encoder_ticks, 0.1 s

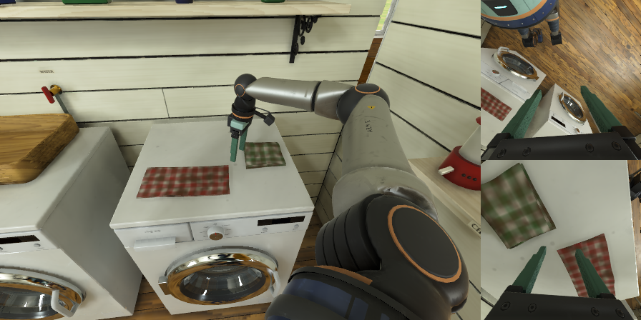R joints 109 74 -115 79 98 -78 -12, 458 -504 930, 11 4 -99, -26 97 1, 60. L joints 133 38 -96 97 127 -105 63, 368 162 1182, 0 0 -100, 0 100 0, 80. Torso joints 331. Camera 93 -67 1362, 49 -60 -63, -78 -63 0
3289,2886,737,2942,3168,1163,1911,60,3562,2478,954,3157,3492,850,2765,80,331

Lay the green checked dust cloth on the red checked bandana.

3282,2897,746,2865,3162,1123,1878,60,3562,2478,953,3157,3492,850,2765,80,331
